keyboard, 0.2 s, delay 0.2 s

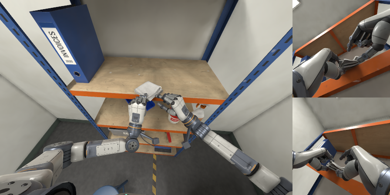R 59 348 296, -78 20 60, -16 -98 12, 22, tips 13 22 123, 18 73 127, 6 44 74, -10 41 65, -22 40 58. L -4 358 331, 24 4 97, 1 100 -5, 0, tips 18 -35 123, 16 -57 125, 7 -45 63, -10 -43 56, -22 -42 51. Camera 1666, 0 74 67, 100 0 0

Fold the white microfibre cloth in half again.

R> a9 f2 w6 x2 thumb 0 0 1 L> x1
